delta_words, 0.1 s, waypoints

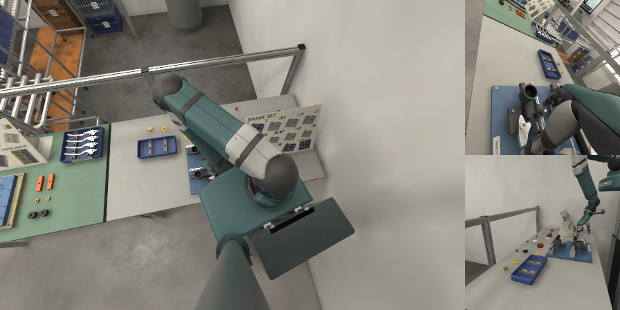R -107 925 272, 10 99 -9, -78 14 61, 60, tips 15 -4 125, 15 99 125, 6 43 74. Base. Head -25 68. Camera 1069, 0 93 37, 100 0 0

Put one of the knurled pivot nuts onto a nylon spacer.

R right 25 up 2 away 57 tipnear 3 cw 12 tipright 3 close 25t500518500i500482500m500500500 B500500500 E501498
